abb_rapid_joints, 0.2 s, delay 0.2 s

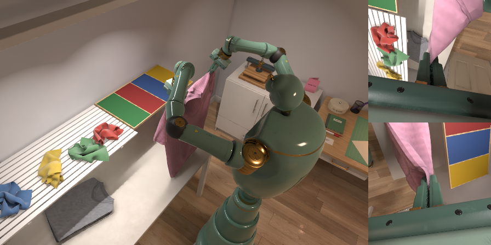R joints 113 40 -89 95 126 -99 -12, 514 -167 1474, 39 18 -91, 91 11 41, 3. L joints 108 31 -85 88 142 -141 22, 495 199 1452, 19 22 -96, -98 -2 -20, 2. Torso joints 603. Base. Camera -148 933 2302, 42 -57 -70, -75 -65 8
T_ROB_R: MoveAbsJ [113.2,40.4,-89.1,95.1,126.0,-99.1,-11.8], vmax, fine, tool0;
T_ROB_R: g_MoveTo 2.7;
T_ROB_L: MoveAbsJ [107.8,31.2,-84.6,88.3,142.5,-140.8,21.6], vmax, fine, tool0;
T_ROB_L: g_MoveTo 2.4;
Set_torso [603.4];
Set_base [0.0,0.0,0.0];

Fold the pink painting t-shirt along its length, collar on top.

T_ROB_R: MoveAbsJ [113.8,41.8,-90.3,95.2,126.8,-98.0,-5.4], vmax, fine, tool0;
T_ROB_R: g_MoveTo 4.4;
T_ROB_L: MoveAbsJ [112.3,26.6,-89.3,79.9,143.1,-141.9,15.3], vmax, fine, tool0;
T_ROB_L: g_MoveTo 0.5;
Set_torso [601.5];
Set_base [-0.1,0.2,0.0];
